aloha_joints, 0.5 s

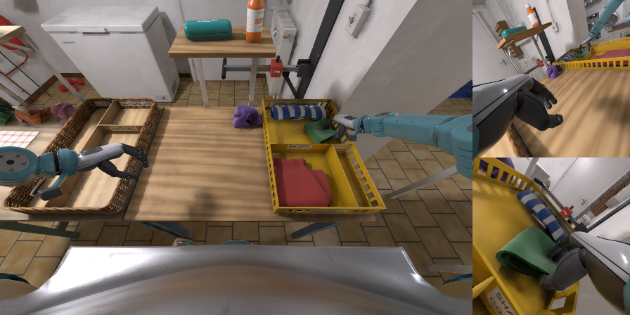R joints 84 44 -130 46 5 18 101, 618 -435 28, 13 4 -99, 95 28 13, 41, tips 15 22 124, 21 77 125, 4 78 125. L joints 67 96 -91 125 123 -20 -33, 353 295 162, -2 -40 -92, -84 50 -20, 25, tips 15 -27 124, 21 -67 126, 4 -67 126. Torso joints 341. Base. Head 0 57. Camera 126 0 583, 54 0 -84, 0 -100 0
[1.175, 1.683, -1.592, 2.181, 2.155, -0.354, -0.579, 0.26, 0.015, -0.027, 0.124, 0.021, -0.067, 0.126, 0.004, -0.067, 0.126, 1.458, 0.771, -2.268, 0.800, 0.095, 0.311, 1.757, 0.42, 0.015, 0.022, 0.124, 0.021, 0.077, 0.125, 0.004, 0.078, 0.125, 0.341, 0.000, 0.000, 0.000, 0.001, 1.000]

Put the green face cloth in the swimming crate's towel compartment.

[1.175, 1.683, -1.590, 2.182, 2.152, -0.354, -0.576, 0.25, 0.015, -0.028, 0.124, 0.021, -0.067, 0.126, 0.004, -0.066, 0.125, 1.512, 0.740, -2.364, 0.802, -0.030, 0.322, 1.961, 0.40, 0.015, 0.021, 0.124, 0.021, 0.075, 0.125, 0.004, 0.076, 0.125, 0.340, 0.000, 0.000, 0.000, 0.001, 1.000]
